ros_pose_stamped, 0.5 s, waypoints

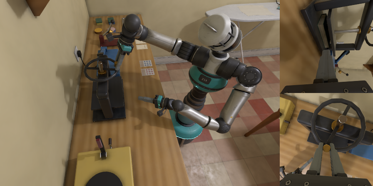R 407 -382 1110, 34 -21 -92, -53 -85 0, 18. L 364 -260 884, 26 -94 -20, 4 -20 98, 0. Camera 795 58 1635, -49 -36 -79, -61 79 1
right_pose: {position: {x: 0.4075, y: -0.3816, z: 1.1104}, orientation: {x: 0.941, y: -0.270, z: 0.197, w: 0.057}}
right_gripper: {position: 0.0176}
left_pose: {position: {x: 0.3636, y: -0.2601, z: 0.8839}, orientation: {x: 0.769, y: 0.100, z: 0.087, w: 0.625}}
left_gripper: {position: 0.0000}

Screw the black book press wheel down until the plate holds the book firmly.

right_pose: {position: {x: 0.4753, y: -0.3709, z: 1.1104}, orientation: {x: 0.938, y: -0.269, z: 0.208, w: 0.065}}
right_gripper: {position: 0.0145}
left_pose: {position: {x: 0.3639, y: -0.2610, z: 0.8832}, orientation: {x: 0.769, y: 0.100, z: 0.086, w: 0.625}}
left_gripper: {position: 0.0002}
